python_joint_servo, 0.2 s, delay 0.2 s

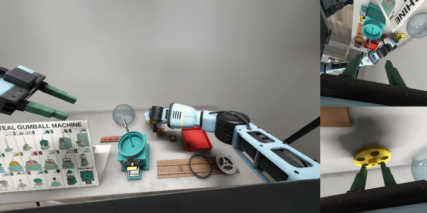R joints 80 9 -93 70 -146 53 -115, 621 13 34, 64 17 -74, -26 97 0, 34. L joints 126 76 -91 121 130 -71 -34, 359 239 372, 11 -66 -74, 99 17 0, 59. Torso joints 503. Base. Camera 115 -7 575, 74 -6 -67, -8 -100 0
right.servo_j([1.401, 0.160, -1.630, 1.221, -2.545, 0.928, -2.001])
right.gripper.move(0.034)
left.servo_j([2.198, 1.334, -1.593, 2.106, 2.273, -1.241, -0.595])
left.gripper.move(0.059)
torso.move(0.503)
base.move(0.000, 0.000, 0.000)

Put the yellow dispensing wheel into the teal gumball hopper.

right.servo_j([1.391, 0.149, -1.634, 1.194, -2.552, 0.910, -2.002])
right.gripper.move(0.037)
